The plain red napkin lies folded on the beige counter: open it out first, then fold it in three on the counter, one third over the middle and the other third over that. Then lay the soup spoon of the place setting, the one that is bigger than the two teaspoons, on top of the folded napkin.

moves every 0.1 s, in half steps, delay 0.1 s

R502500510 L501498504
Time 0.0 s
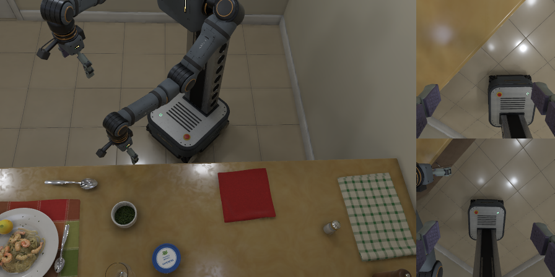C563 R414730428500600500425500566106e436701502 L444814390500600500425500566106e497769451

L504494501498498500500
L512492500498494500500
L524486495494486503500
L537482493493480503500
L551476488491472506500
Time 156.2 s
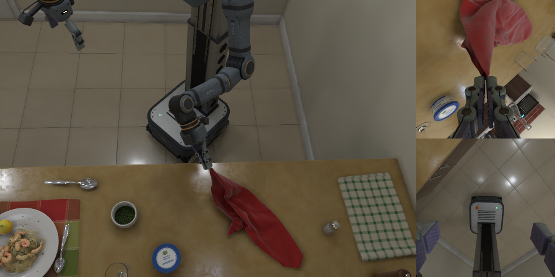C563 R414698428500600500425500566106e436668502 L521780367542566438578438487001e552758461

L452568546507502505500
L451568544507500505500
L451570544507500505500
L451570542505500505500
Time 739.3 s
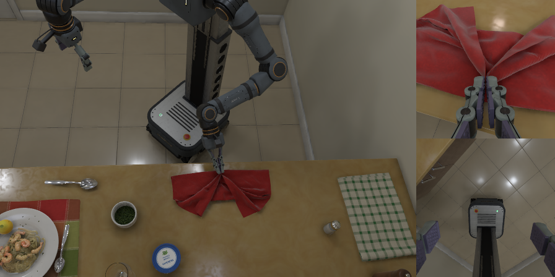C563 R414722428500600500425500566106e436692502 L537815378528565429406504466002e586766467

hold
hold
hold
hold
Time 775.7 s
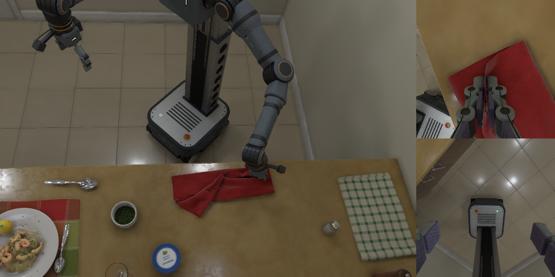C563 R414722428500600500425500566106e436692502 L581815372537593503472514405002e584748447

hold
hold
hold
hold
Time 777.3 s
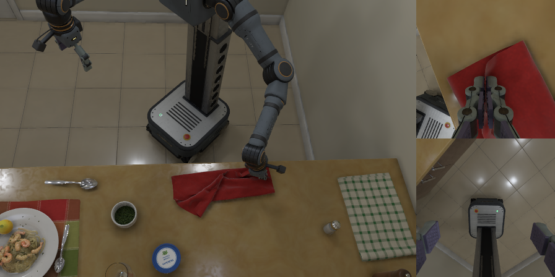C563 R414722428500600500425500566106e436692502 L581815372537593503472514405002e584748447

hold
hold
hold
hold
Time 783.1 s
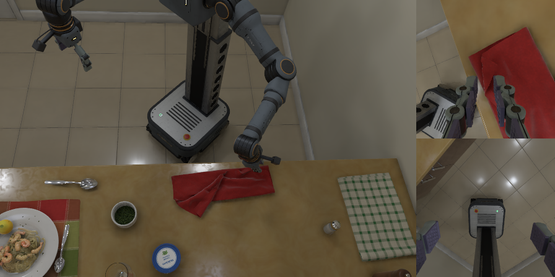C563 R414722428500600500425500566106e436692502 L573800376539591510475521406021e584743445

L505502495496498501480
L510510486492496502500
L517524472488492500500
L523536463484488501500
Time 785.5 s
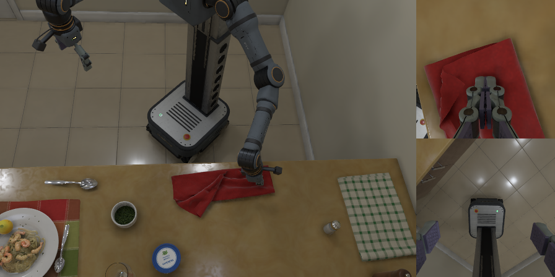C563 R414722428500600500425500566106e436692502 L578818367537593499487504401000e577755446

L504500530
L505502524
L503502514500500502500
hold
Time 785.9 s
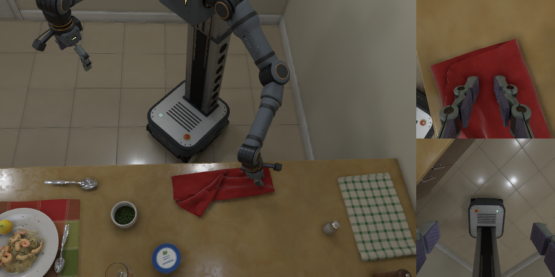C563 R414722429500600500425500566106e436692502 L578818370538593497486503401027e582752448

hold
hold
hold
hold
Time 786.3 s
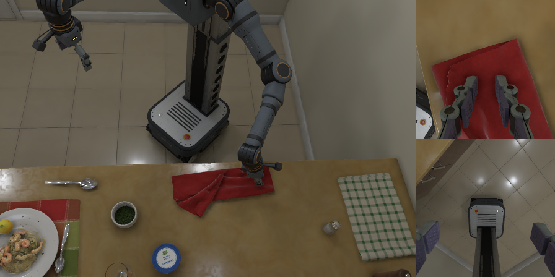C563 R414722428500600500425500566106e436692502 L578818370537593497487502401027e583751448

L506506519500500500530
L508508531498502500500
L508508533
hold
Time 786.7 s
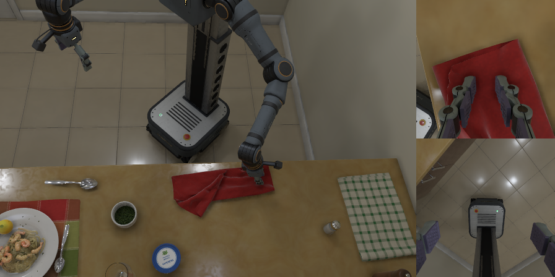C563 R413722428500600500425500566106e436692502 L578818372537593496486501401036e585749448

hold
hold
hold
hold
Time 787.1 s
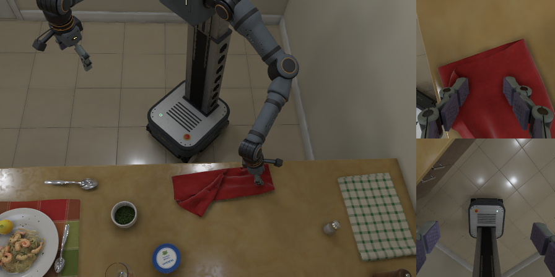C563 R414722428500600500425500566106e436692502 L579819374537593496486501401057e588745449

hold
hold
L507506515500500500519
L508508523
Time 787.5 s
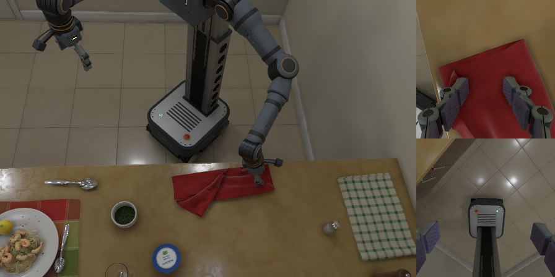C563 R414722428500600500425500566106e436692502 L579819374537593496486501401057e588745449

L509508525
hold
hold
hold
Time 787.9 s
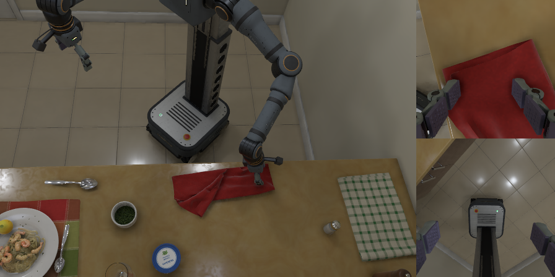C563 R414722428500600500425500566106e436692502 L580820376537593495486501401077e590741449

hold
hold
hold
hold
L503492506
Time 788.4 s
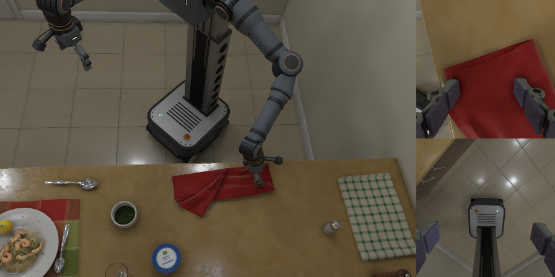C563 R414722428500600500425500566106e436692502 L580820376537593495486501401078e590740449

L501482506
L495470505502500500497
L487456505502500500496
L473448499
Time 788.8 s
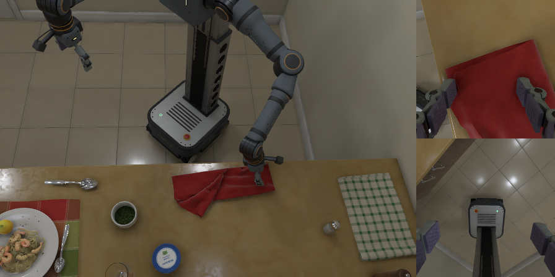C563 R414722428500600500425500566106e436693502 L579818376537593496486501401075e591738449

L464446495500500500503
L470458494
L481474498
hold
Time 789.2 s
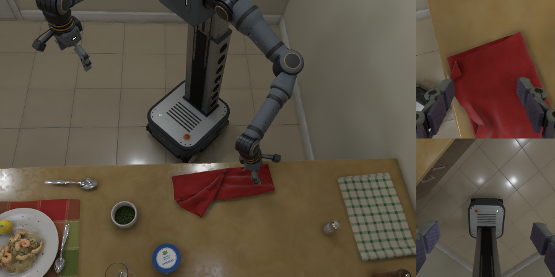C563 R413722428500600500425500566106e436692502 L575811375537593496486502401078e590737448

hold
hold
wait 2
L501496506
hold
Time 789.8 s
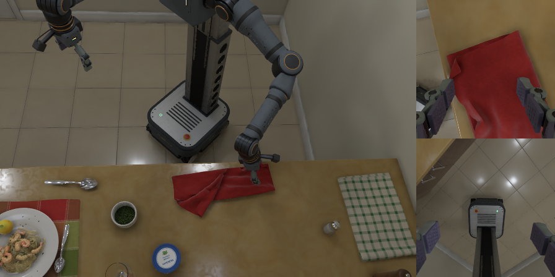C563 R414722428500600500425500566106e436692502 L574810374537593496486502401078e589738447

hold
hold
hold
L503496506
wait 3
L496492503500504500460
L492486500500510500460
L482478493502520502460
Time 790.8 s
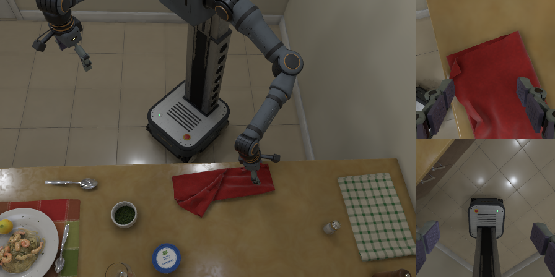C563 R414722428500600500425500566106e436692502 L574810374537593496485502401078e589737447

L473470487504528501460
L466462480505538503467
L459458475505544503500
L456458474507548503500
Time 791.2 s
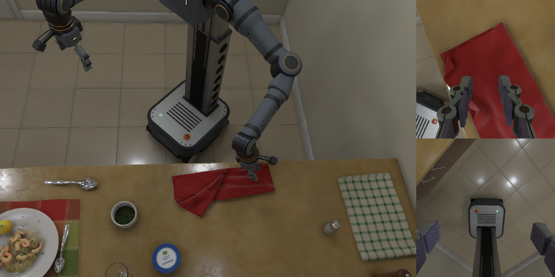C563 R414722428500600500425500566106e436692502 L570806372535593493471504404029e588739447

L454460472507548503500
L454464474507550503500
L456468474507550503500
L456476474505550503500
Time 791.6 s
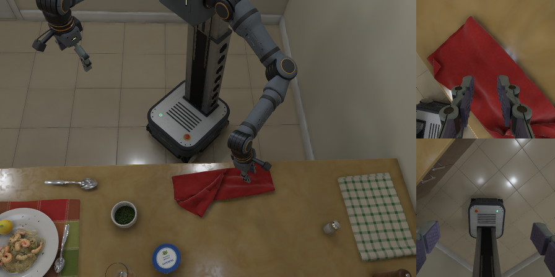C563 R414722428500600500425500566106e436692502 L563801367531594488448506415030e585743446

L457482476505550503500
L457490476503550504500
L459492475501550504500
L459496477499550504500
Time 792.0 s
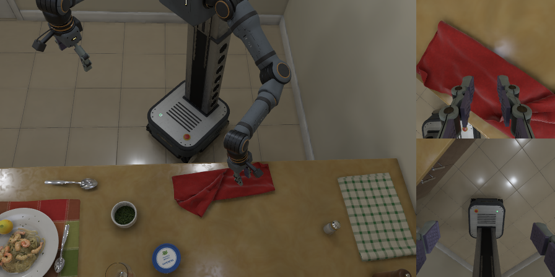C563 R414722428500600500425500566106e436692502 L556798363525595483427508432030e581747444

L461496477497550505500
L461496477497550505500
L463496477497550505500
L463498479497550505500
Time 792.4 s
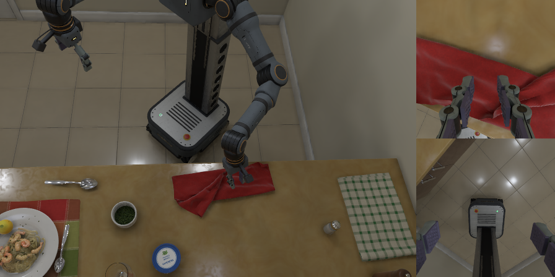C563 R414722428500600500425500566106e436692502 L550798358518596477412505453030e579749444

L463498479497550505500
L461498479497550505500
L461496479496550503500
L459496479497550505500
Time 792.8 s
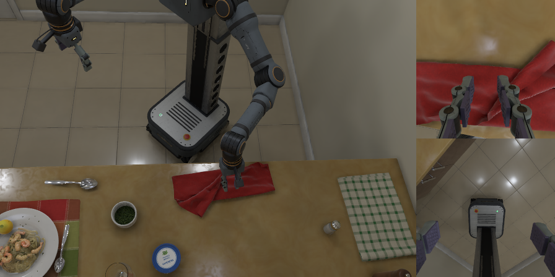C563 R414722428500600500425500566106e436692502 L545798355509596473403503477030e577751443

L459496479497550505500
L459496479497550505500
L457496478497550505500
L457496478496550503500
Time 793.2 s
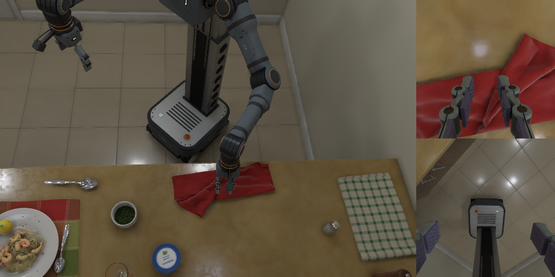C563 R414722428500600500425500566106e436692502 L539798351500596470400501503030e573753442

L453500477494550503500
L452504475493550503500
L450510475493548503500
L450516473493548503500
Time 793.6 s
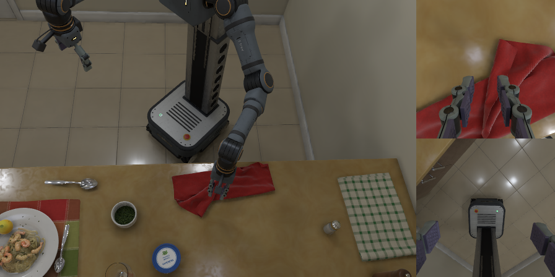C563 R414722428500600500425500566106e436692502 L532799347490595470404499529030e567755440

L448520473493548503500
L446526474493550503500
L444528474493550503500
L446528476493546503500
